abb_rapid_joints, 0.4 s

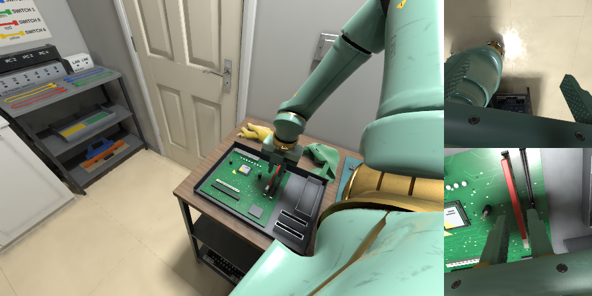R joints -24 131 -26 122 -83 25 95, 298 -465 85, 0 0 -100, -97 -24 0, 23. L joints 53 127 -63 127 127 -80 -64, 222 519 218, 1 0 -100, 100 0 1, 110. Torso joints 345. Base. Head -43 43. Camera 124 -57 566, 53 -50 -68, -68 -73 0
T_ROB_R: MoveAbsJ [-24.3,131.1,-25.9,121.9,-83.4,25.1,95.1], vmax, fine, tool0;
T_ROB_R: g_MoveTo 22.7;
T_ROB_L: MoveAbsJ [52.9,126.9,-63.0,127.0,127.0,-79.7,-63.6], vmax, fine, tool0;
T_ROB_L: g_MoveTo 110.0;
Set_torso [344.6];
Set_base [0.0,0.0,0.0];
Set_head [-43.1,42.9];

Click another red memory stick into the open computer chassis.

T_ROB_R: MoveAbsJ [-2.3,132.6,-41.0,124.6,-73.6,34.5,73.6], vmax, fine, tool0;
T_ROB_L: MoveAbsJ [52.9,126.9,-62.9,127.1,127.0,-79.7,-63.6], vmax, fine, tool0;
